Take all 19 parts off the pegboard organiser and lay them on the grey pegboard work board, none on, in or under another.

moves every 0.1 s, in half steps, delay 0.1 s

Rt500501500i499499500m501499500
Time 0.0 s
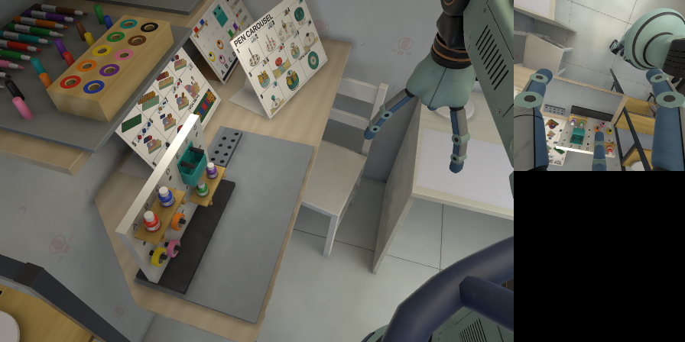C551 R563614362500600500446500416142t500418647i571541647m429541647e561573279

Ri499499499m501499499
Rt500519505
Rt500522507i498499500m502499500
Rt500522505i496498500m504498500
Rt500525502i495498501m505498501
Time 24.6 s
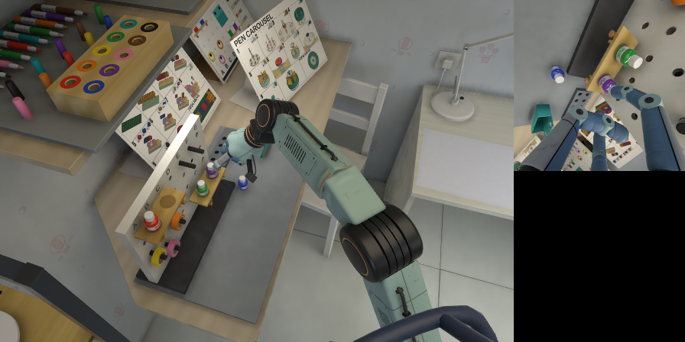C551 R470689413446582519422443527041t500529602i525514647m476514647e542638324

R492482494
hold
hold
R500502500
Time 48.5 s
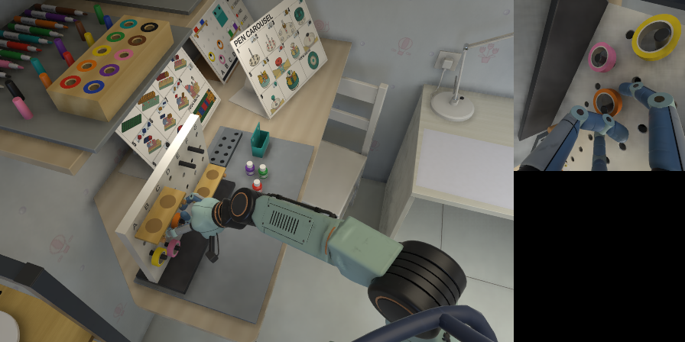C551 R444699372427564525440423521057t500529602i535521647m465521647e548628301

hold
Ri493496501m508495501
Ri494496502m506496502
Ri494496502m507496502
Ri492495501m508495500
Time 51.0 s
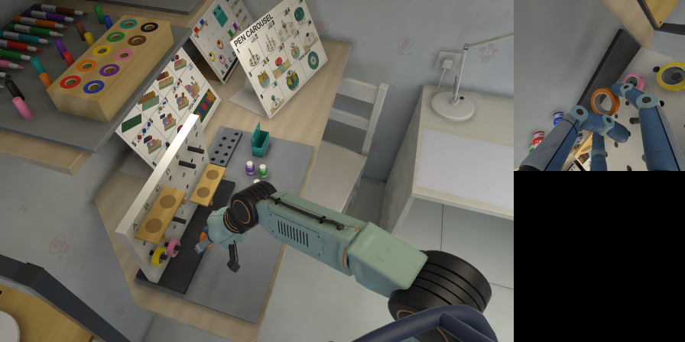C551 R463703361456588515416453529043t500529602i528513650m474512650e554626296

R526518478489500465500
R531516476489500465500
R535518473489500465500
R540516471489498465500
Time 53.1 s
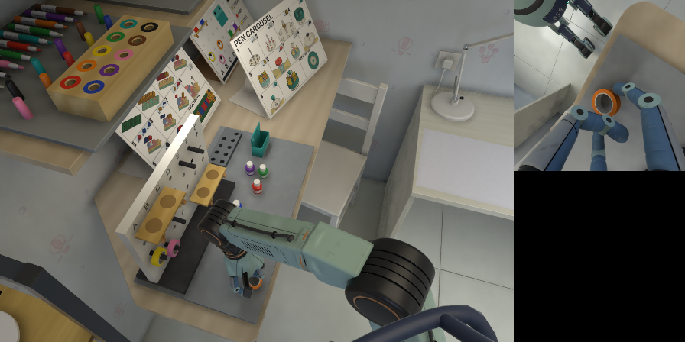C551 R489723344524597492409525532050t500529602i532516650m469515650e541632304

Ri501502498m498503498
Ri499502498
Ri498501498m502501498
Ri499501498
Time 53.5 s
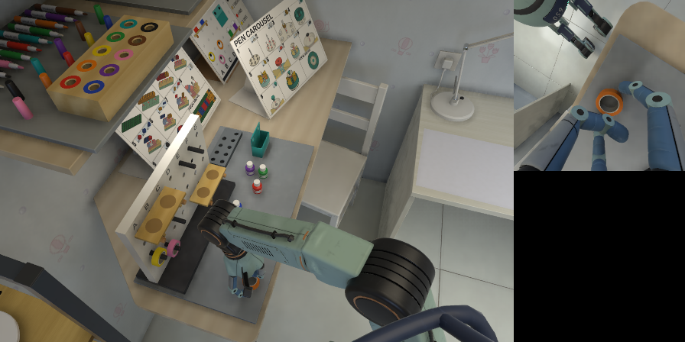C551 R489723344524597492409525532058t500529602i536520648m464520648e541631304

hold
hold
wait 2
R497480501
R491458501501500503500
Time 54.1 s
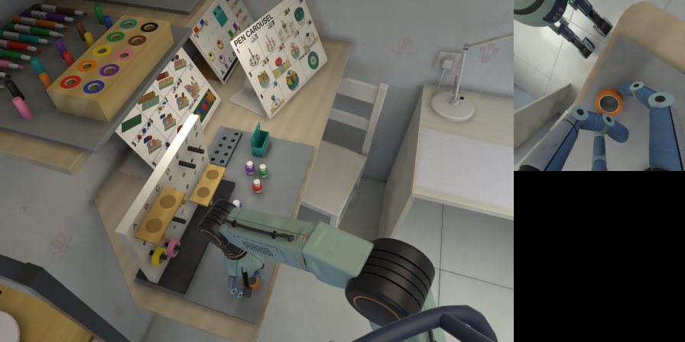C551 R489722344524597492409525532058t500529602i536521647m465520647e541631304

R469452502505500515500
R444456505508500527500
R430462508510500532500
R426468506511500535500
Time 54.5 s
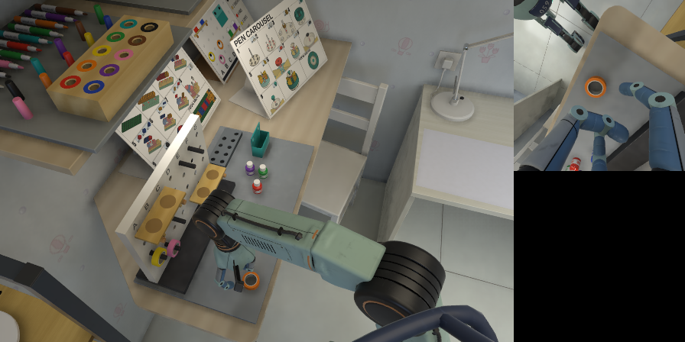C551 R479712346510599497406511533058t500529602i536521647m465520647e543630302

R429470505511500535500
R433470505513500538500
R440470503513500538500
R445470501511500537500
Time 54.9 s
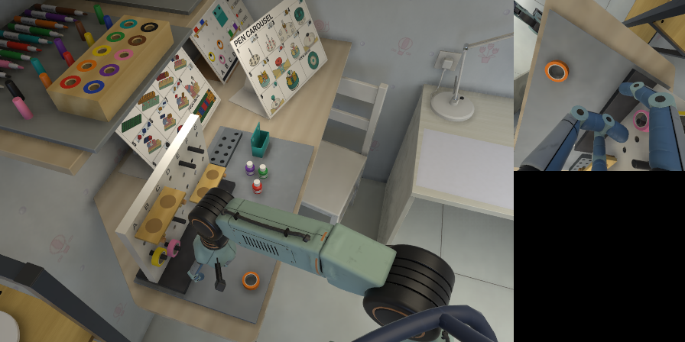C551 R463705348484598506407483533058t500529602i536521647m465520647e546629300

R451470499511500537500
R458472498513500536500
R463470495513500538500
R468472493513500538500
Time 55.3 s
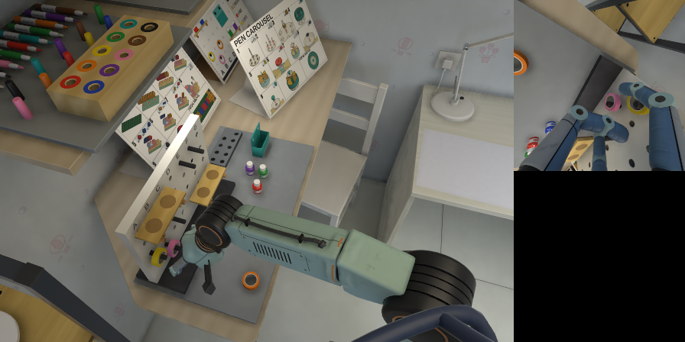C551 R452698348459590515415456530058t500529602i536521647m465520647e551627297

R471474492511500537500
R471478492511500535500
R463500500509500525500
R454522507506500518500
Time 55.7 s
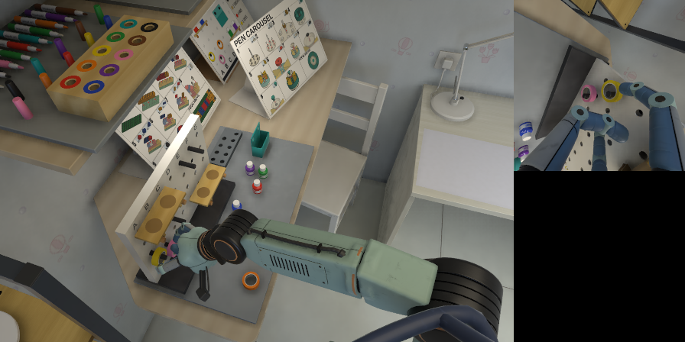C551 R444693347437574523430433524058t500529602i536521647m465520647e558625293

R457532510
R471526507
R485514505
hold
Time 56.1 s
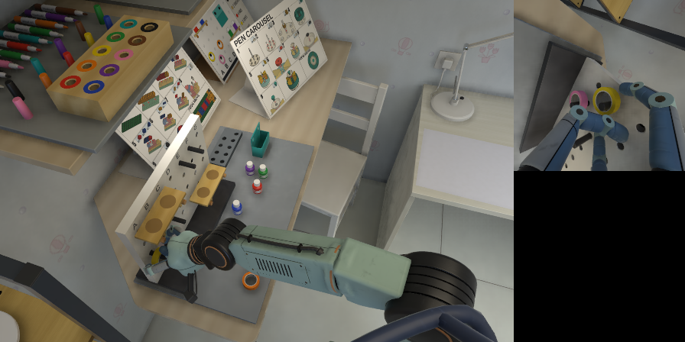C551 R436699349433571524433429523058t500529602i536521647m465520647e551627296

hold
hold
Ri492496501m508496501
Ri494497502m506497502
Ri494497502m506496502
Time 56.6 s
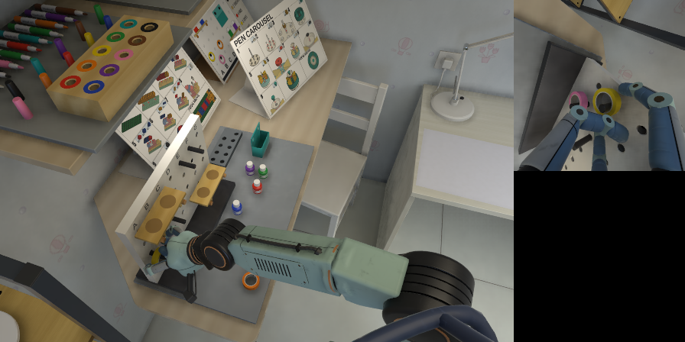C551 R436699349433570524433429523054t500529602i533519647m467519648e551627297

Ri493496501m508495501
Ri492495500m509495500
Ri491494500m510494499
Ri490494499m512494498
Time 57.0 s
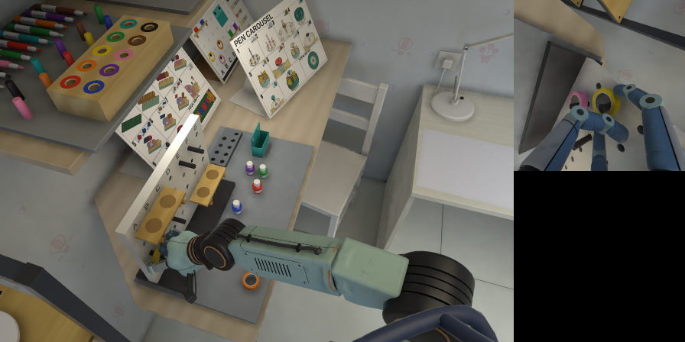C551 R436699349433570524434429523045t500529602i529516649m473515650e551627297

Ri489495498
Rm510496497
Rm510497497
Ri488495497
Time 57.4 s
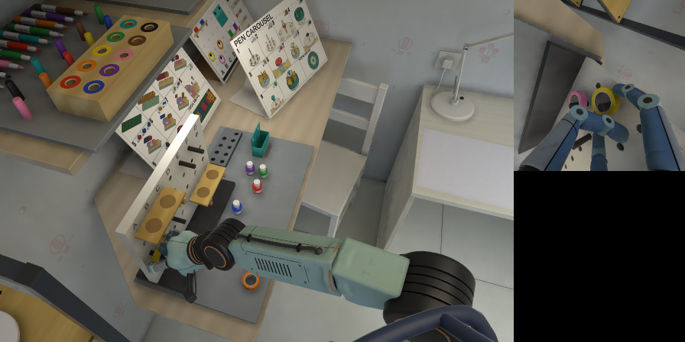C551 R436698349433570524434429523044t500529602i529515650m474513650e551627297

hold
hold
R502496501
R505490498
R521492491
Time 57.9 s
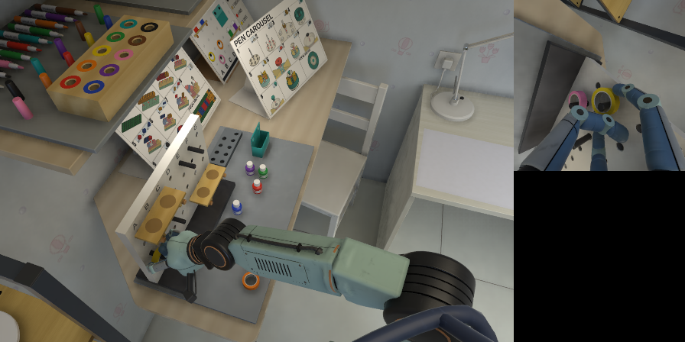C551 R436698349433570524434429523043t500529602i528514650m474512650e551627296

R542498487
R563502485498500495500
R570506488496500488500
R550512504492498477500
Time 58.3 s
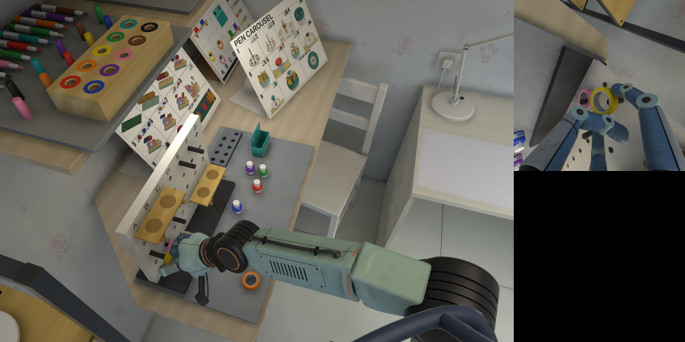C551 R445697346434571523433430524042t500529602i528513650m474512650e558625293

R526516520490498468500
R514520530487500462500
R513520527487502462500
R518518525489500463500
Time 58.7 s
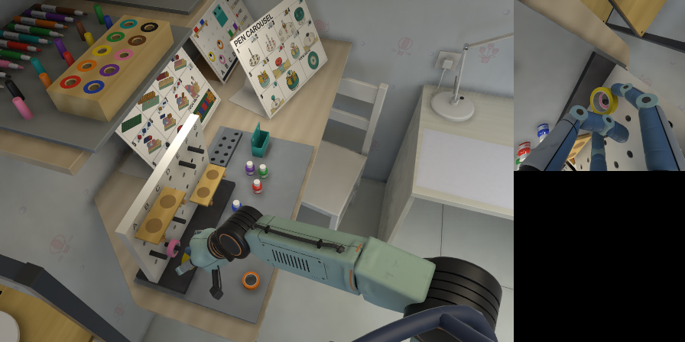C551 R453701349451585517419448528043t500529602i528513650m474512650e556625294

R524520525489500465500
R529520523489500465500
R535520519489500463500
R542520518489500463500
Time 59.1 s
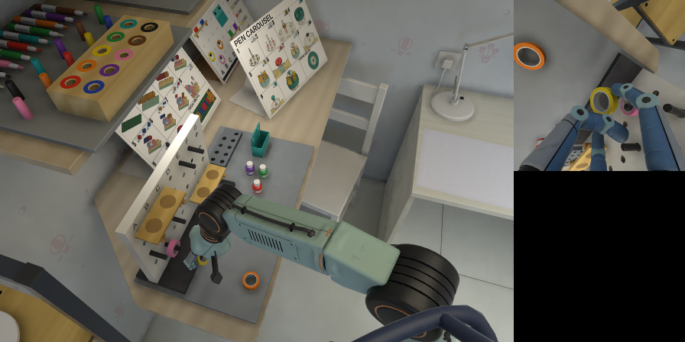C551 R459705354475596508409474531042t500529602i528513650m474512650e546629301

R548520515489500465500
R553522513489500463500
R556522512489500463500
R556524512489500465500
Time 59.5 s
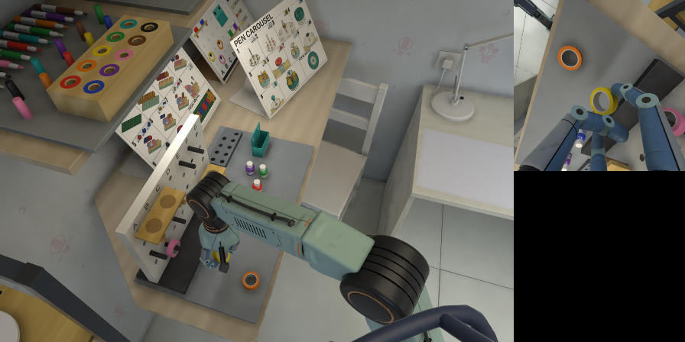C551 R471710357502600499406502533043t500529602i528513650m474512650e538633307

R550528510490500468500
R530534506495500481500
R512540503499500493500
R502538501499500497500
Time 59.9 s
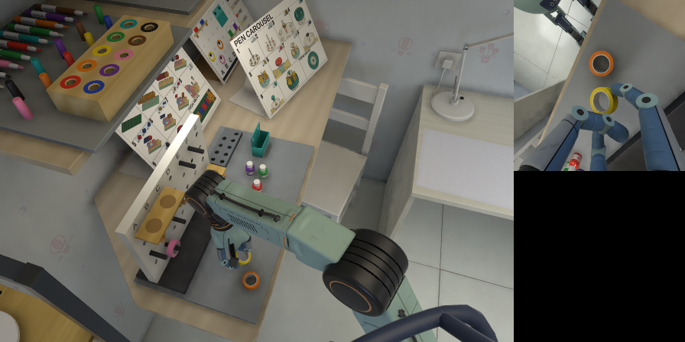C551 R481716358523597492408524532042t500529602i528513650m474512650e534637311

R500530500
R500516500
hold
hold
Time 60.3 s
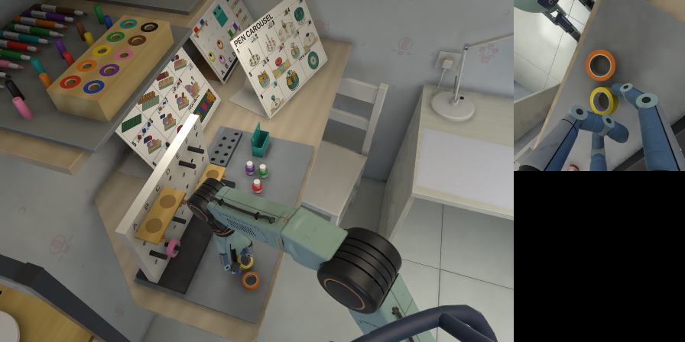C551 R482722358524597492409526532042t500529602i528513650m474512650e532638312

hold
Ri507504500m491505500
Ri510506500m490506500
Ri510506500m490506500
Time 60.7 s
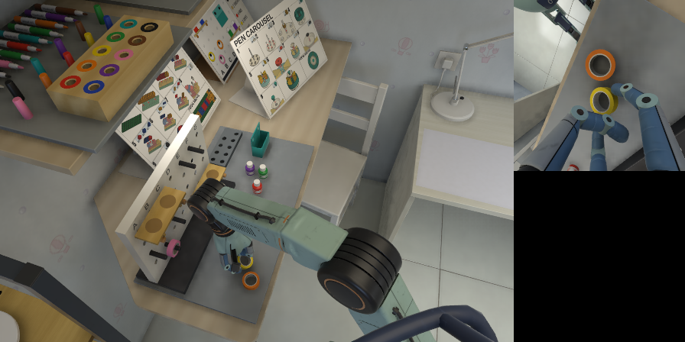C551 R482722358524597492409526532044t500529602i528513650m473512650e532638312

Ri508505499m492506499
Ri502503498m498503498
Ri499502498m500502498
Ri498501498m502501498
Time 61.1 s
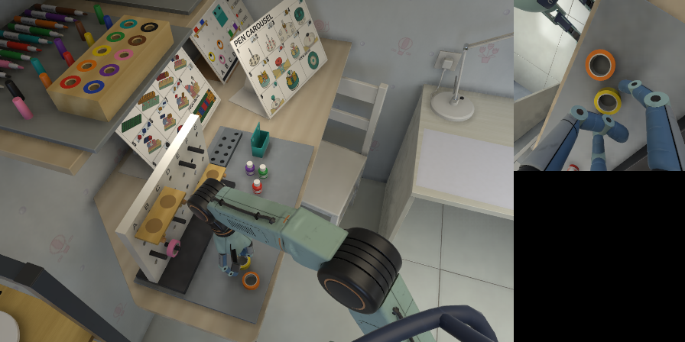C551 R482722358524597492409526532059t500529602i538519649m463519649e532638312

hold
Ri499501499
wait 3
R498480499
R494460500498502504500
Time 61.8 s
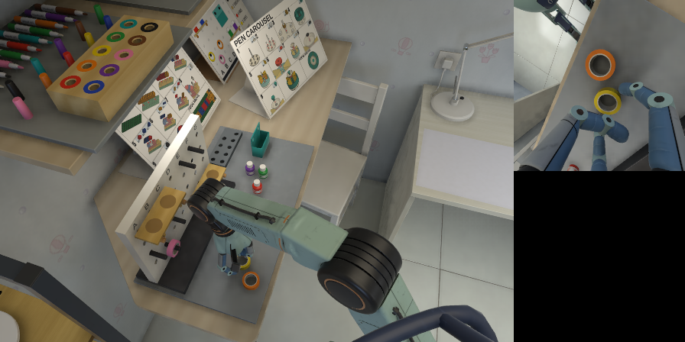C551 R482722358524597492409526532057t500529602i535521647m465520647e532638312

R479456504496506514500
R463460511492508525500
R452468512490510530500
R449474513489512532500
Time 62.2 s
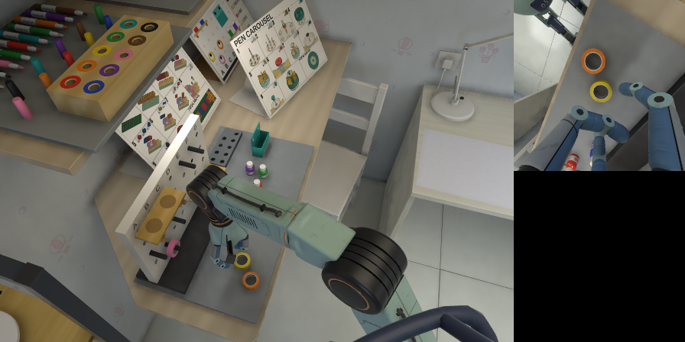C551 R477713359514598488408517534057t500529602i535521647m465520647e534637312

R450478512491512533500
R450478512490512535500
R456480508488512534500
R460484507489512532500
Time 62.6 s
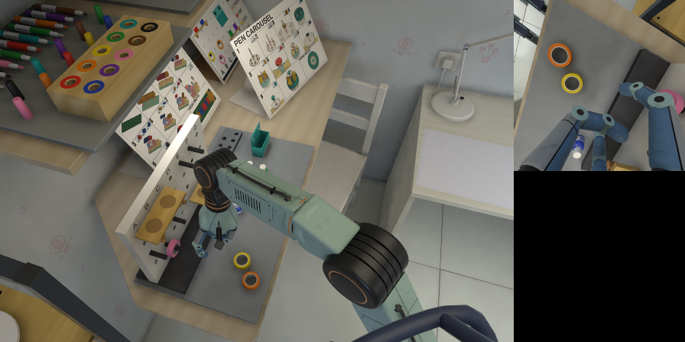C551 R465708362488597481409497542057t500529602i535521647m465520647e535637315

R465486507491512533500
R470490505490510535500
R477494503490512535500
R480496502490512535500
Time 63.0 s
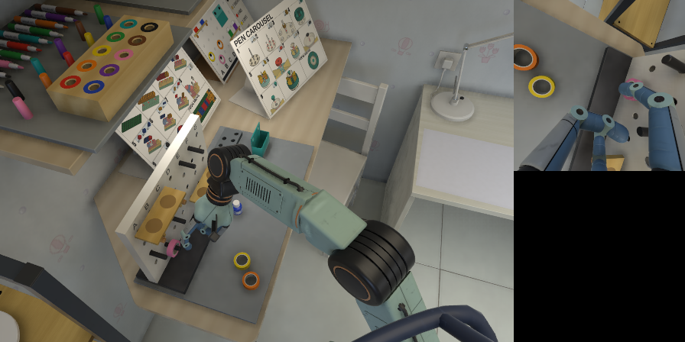C551 R456705363463589476416479550057t500529602i535521647m465520647e537636315

R485500500491512533500
R488504497489512532500
R493506497489512532500
R493506495491512533500
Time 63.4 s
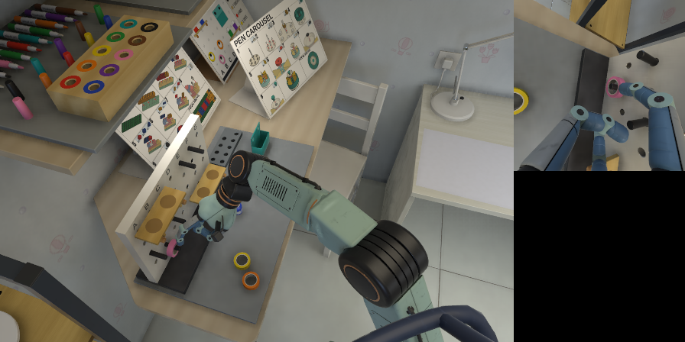C551 R452704363439575474429463560057t500529602i535521647m465520647e541634314

R493508495491512533500
R490512494489510532500
R473520491493508523500
R458528487496506514500
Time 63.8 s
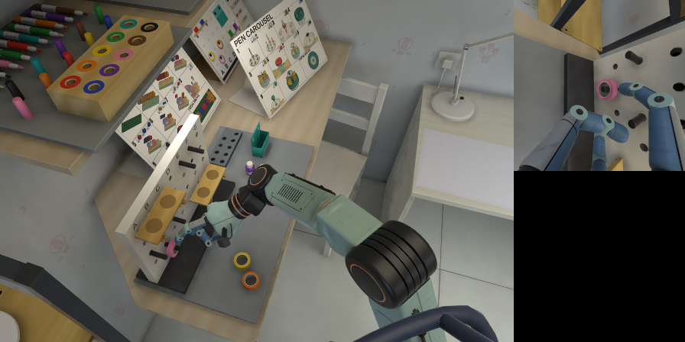C551 R449705362421555475445452568057t500529602i535521647m465520647e543633313

R457528484
R468520489499500502500
R483510495
hold
